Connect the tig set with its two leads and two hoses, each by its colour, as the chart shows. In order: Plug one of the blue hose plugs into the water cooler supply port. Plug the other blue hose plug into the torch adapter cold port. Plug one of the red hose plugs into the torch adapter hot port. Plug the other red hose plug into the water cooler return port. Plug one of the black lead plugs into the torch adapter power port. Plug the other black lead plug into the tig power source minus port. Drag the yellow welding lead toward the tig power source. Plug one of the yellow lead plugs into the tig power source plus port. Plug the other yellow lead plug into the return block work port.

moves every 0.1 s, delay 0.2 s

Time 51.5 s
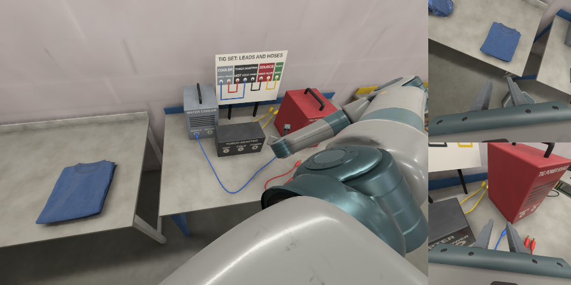C550 R598677398542563565584500445038e622568344 L350611258492592538578482560043e354559148 E463550

R509532503499506501500e486520509
R504517501
R502505500
R501501499500500500500
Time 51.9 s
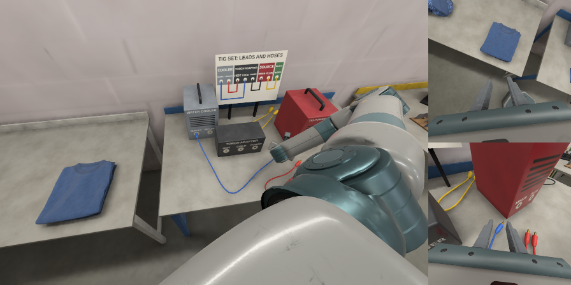C550 R603690399547564561579500439038e617576347 L350611258492592538578482560043e354559148 E463550

R500499499
hold
hold
hold
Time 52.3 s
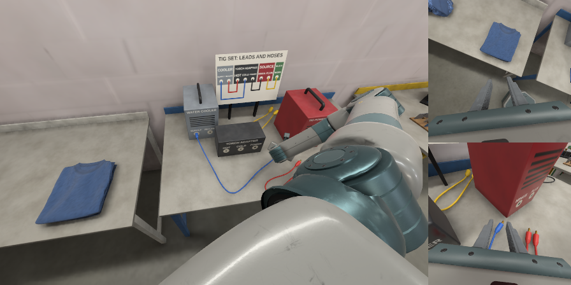C550 R603691399547564561579500439038e617576347 L350611258492592538578482560043e354559148 E463550

hold
R499499499
hold
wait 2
R501503500501506499505
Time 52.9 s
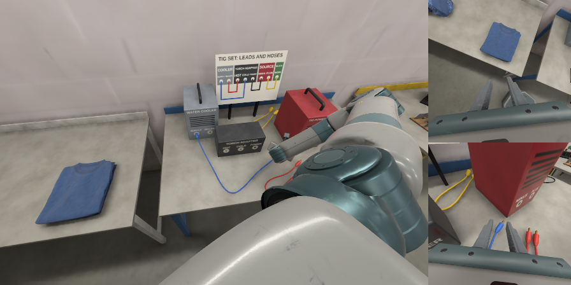C550 R603691399547564561579500439038e617576347 L350611258492592538578482560043e354559148 E463550

R502507501501511499500
R503513503502517498500
R505517505502518498500
R508524507501514499500
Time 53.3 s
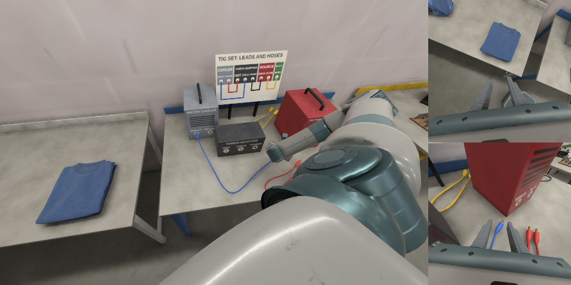C550 R603693399553563556573500432043e614580349 L350611258492592538578482560043e354559148 E463550

R510529508501509499500
R510530506
R506527503500501500500
R504517501
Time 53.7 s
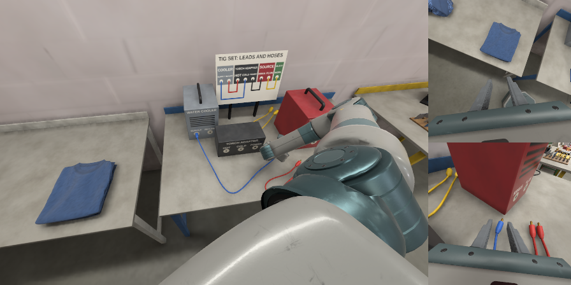C550 R606702402561562550563500423043e608589350 L350611258492592538578482560043e354559148 E463550

R501509499
hold
R501501499500500500460
R501501499500500500460
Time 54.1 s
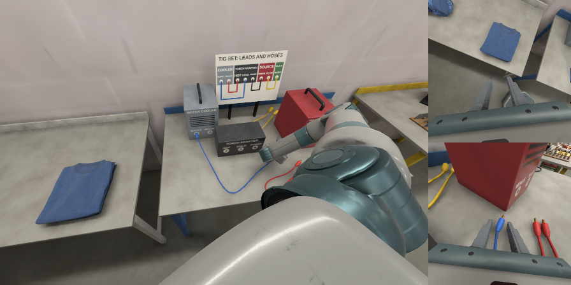C550 R607706403561562550563500423041e606592351 L350611258492592538578482560043e354559148 E463550

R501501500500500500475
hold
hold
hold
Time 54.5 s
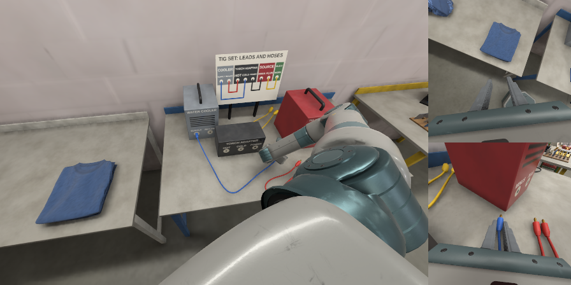C550 R607706403561561550563500423017e606592351 L350611258492592538578482560043e354559148 E463550

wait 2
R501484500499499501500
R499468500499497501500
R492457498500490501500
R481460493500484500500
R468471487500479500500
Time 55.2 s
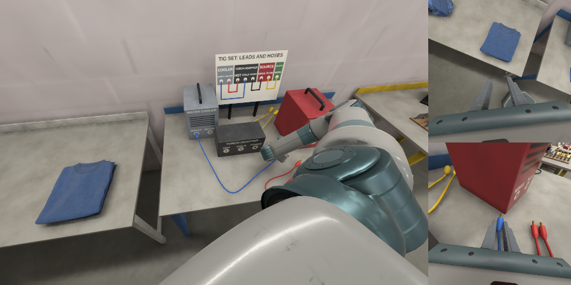C550 R605697402557562553568500427020e610586350 L350611258492592538578482560043e354559147 E463550

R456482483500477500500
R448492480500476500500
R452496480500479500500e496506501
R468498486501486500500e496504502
